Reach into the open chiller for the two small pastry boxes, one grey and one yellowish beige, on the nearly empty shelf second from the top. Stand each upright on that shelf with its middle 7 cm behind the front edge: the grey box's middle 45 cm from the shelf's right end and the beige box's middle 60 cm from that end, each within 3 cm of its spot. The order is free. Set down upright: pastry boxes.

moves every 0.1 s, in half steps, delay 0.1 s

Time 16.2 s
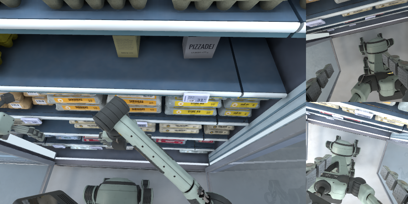C561 R476643287500600500600500496116e533622238 L385642292500600500600500496116e338621234

hold
R499488512506500499500
R497468530516500500500
R496450548524500499500
R495440562530500498500e466484501
R494438572534500499500
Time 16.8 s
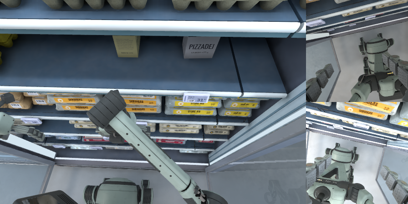C561 R475635294500599513600500496116e529620239 L385642292500600500600500496116e338621234

R498438577537500498500
R499440583537500498500e472490506
R499444583537500498500
R499450586538500500500
R501456592538500500500
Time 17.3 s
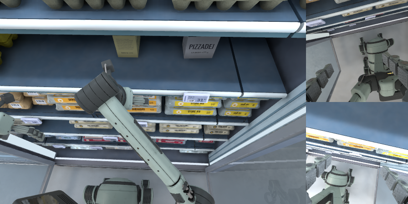C561 R474618316502590544600500496116e520617241 L385642292500600500600500496116e338621234

R503460596538500497500
R501464600538498497500e499510530
R499472598538498500500e509520540
R499482596536500500500
R499490583531500499500
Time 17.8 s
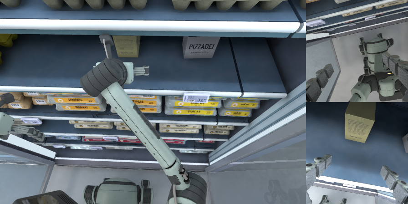C561 R475609343502570571600500497116e518619250 L385642292500600500600500496116e338621234

R498496564527500498500
R502500540518500499500
R500500516
hold
R500500500502500501500
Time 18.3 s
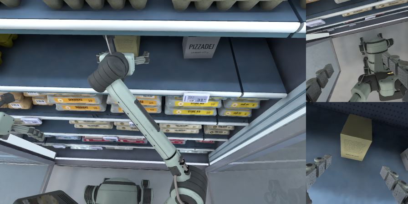C561 R475608354503558581600499497116e520621253 L385642292500600500600500496116e338622234

hold
hold
hold
R492500507508498499500
R485500516516496500500
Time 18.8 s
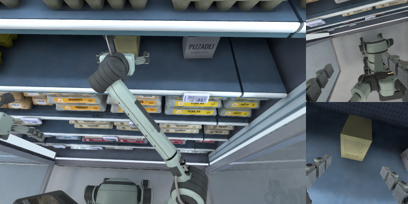C561 R474608355503557582600500497116e520622253 L385642292500600500600500496116e338622234

R483500525517496501500
R484498533517496501500
R490498545516498500500
R494500556513498500500
R495498562511498499500
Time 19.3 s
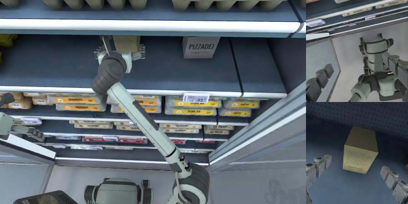C561 R471608364500543590600500500116e522623255 L385642292500600500600500496116e338622234

R499498560511500499500
R502498552512500501500
R502500542509500502500
R502500530507500501500
R501498518
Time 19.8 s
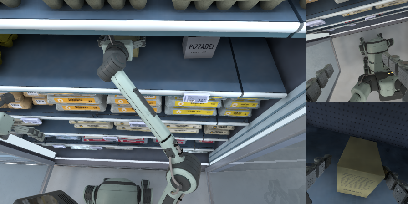C561 R471608379500536593600500500116e518626263 L385642292500600500600500496116e338622234

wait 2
R500500500
hold
R500500500500500500460
R500500500500500500460
R500500500500500500460
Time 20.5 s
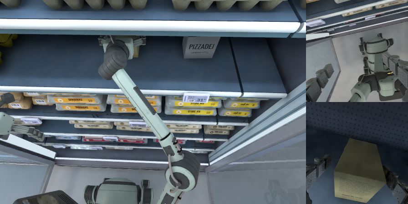C561 R471608380500534594600500500116e517627264 L385642292500600500600500496116e338622234

hold
hold
R500500500500500500460
hold
hold
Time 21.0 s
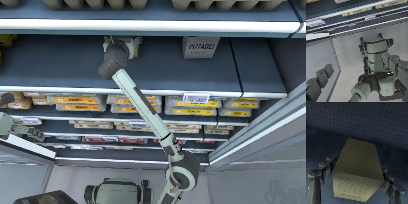C561 R471607380500534594600500500079e517627264 L385642292500600500600500496116e338622234

hold
hold
R497500500
R497488500
R497476500
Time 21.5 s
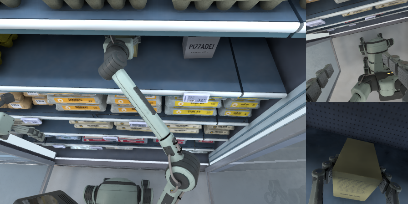C561 R471607380500534594600500500078e517627264 L385642292500600500600500496116e338622234

R498474499
hold
R501494498
Re501494493
hold
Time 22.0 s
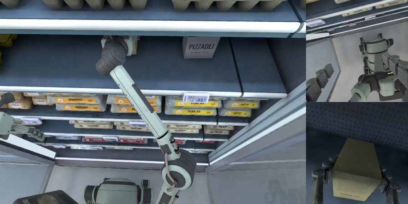C561 R471604381500535594600500500078e515626265 L385642292500600500600500496116e338622234

hold
R491498475
R484498449503502500500
R477494426503504500500
R476498417498504499500
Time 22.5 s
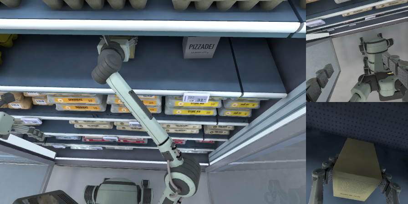C561 R468604373501533594600500499078e517624261 L385642292500600500600500496116e338621234

R477500416497504500500
R480500418e521494470
R483500431e521504489
R485502448e517508501
R487506462e514510508
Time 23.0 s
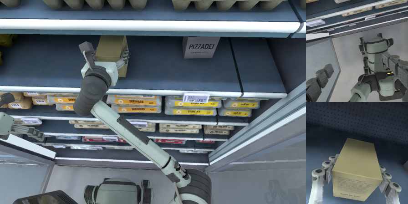C561 R462604352503534594600500497078e522621251 L385642292500600500600500496116e338621234

R492510471e514510511
R499514482
R500518490
hold
R498504499
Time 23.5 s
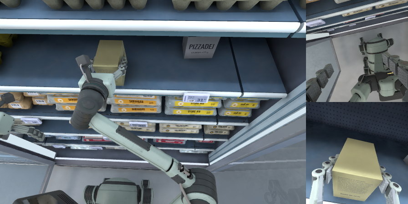C561 R461607346503534594600500497078e526624252 L385642292500600500600500496116e338621234

hold
hold
R499506502500500500538
hold
hold
hold
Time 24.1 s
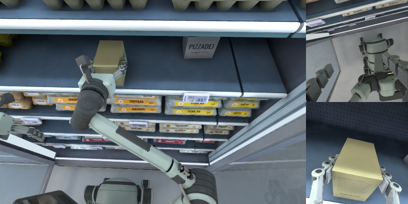C561 R461608346503534594600500497080e526624252 L385642292500600500600500496116e338621234

hold
hold
hold
hold
R502500484e508506503
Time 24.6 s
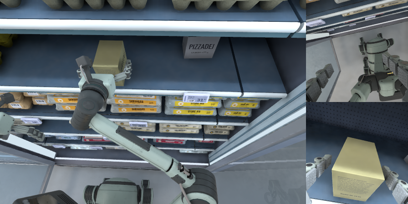C561 R461608346503534594600500497116e526624252 L385642292500600500600500496116e338621234

R505502455e520510500
R509502436e527512495
R516498434e529514495
R522498446
R528498464497500500500
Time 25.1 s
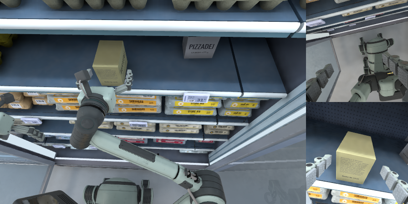C561 R463608334503534594600500497116e532627252 L385642292500600500600500496116e338621234

R537496478
R552496492497500500500
R567498502
R581502507496498499500
R591504510
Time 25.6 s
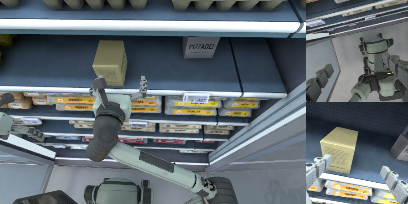C561 R475607329503535594600500497116e541631248 L385642292500600500600500496116e338621234

R597502513
R599502517497500500500
R602504522e541540484
R600506528497500500500
R596504530
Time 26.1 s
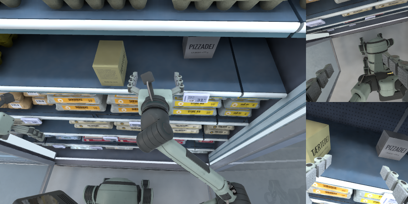C561 R502608333501538593600500499116e555643244 L385642292501600500600500496116e338621234

R591504536498498499500
R587504541
R583504547497500500500
R576502552e500506510
R560500553
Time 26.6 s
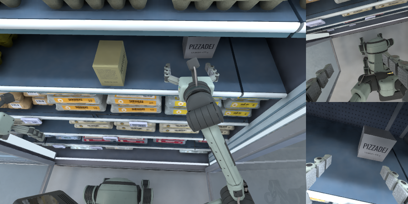C561 R527610343499540592600500501116e560651245 L385642292500600500600500496116e338621234

R541502548500500500500
R524502534
R509500515
hold
hold
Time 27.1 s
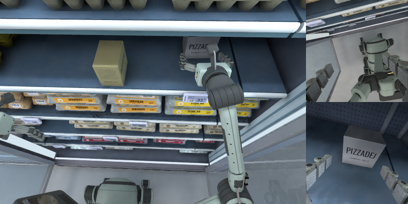C561 R538610354499541591600500501116e559651249 L385642292500600500600500496116e338621234

hold
R504496524503500500500
R510492549
R510494561506498499500
R507494562507498501500
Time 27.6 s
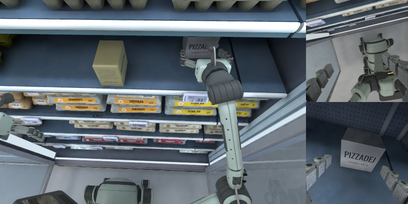C561 R539609359499540592600500501116e557650251 L385642292500600500600500496116e338621234

R504494554507500501500
R497496546506500499500
R497498530506500499500
R500500520
hold
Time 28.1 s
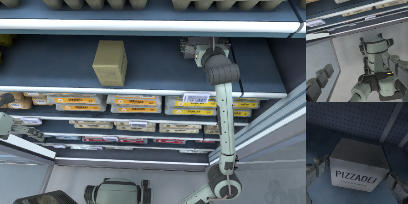C561 R540608373498535594600500502116e552649259 L385642292500600500600500496116e338621234

hold
hold
R500500500500500500484
hold
hold
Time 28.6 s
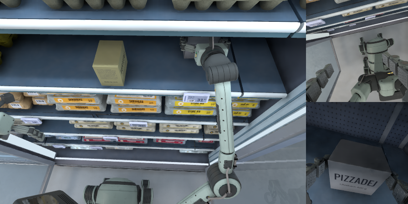C561 R540608374498535594600500502116e552649259 L385642292500600500600500496116e338621234

hold
hold
hold
hold
hold
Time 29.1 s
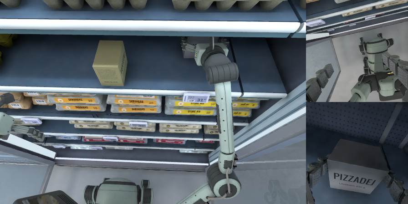C561 R540608374498535594600500502108e552649259 L385642292500600500600500496116e338621234

R499498502
R499486502500500500490
R499474502
R498474499
R498484496503500500500
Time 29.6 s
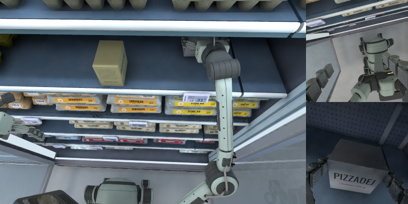C561 R540605374498535594600500502107e549647261 L385642292500600500600500496116e338621234

hold
hold
hold
hold
hold
R477496487e506496487
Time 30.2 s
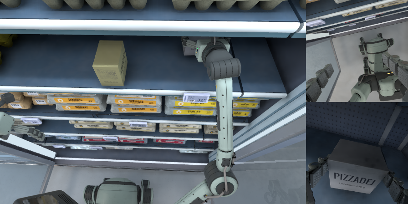C561 R540604374498535594600500502107e549647261 L385642292500600500600500496116e338621234

R452496470502502501500
R433496450502504501500
R423498437500504500500
R417498434498504499500
R413494439498504499500
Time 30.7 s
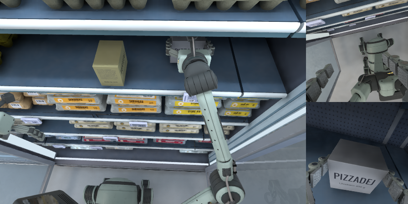C561 R524604362501534594600500499107e552646255 L385642292500600500600500496116e338621234

R416498444500504500500
R424502448
R439502455e491482485
R451500462
R461504472
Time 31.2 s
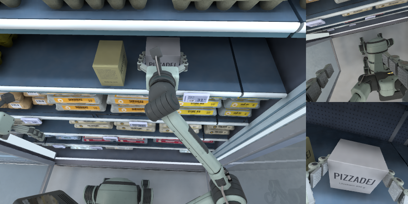C561 R504604348504534594600500496107e550641251 L385642292500600500600500496116e338621234

R471510482
R485516490
R497516495
R501510496
R501502498
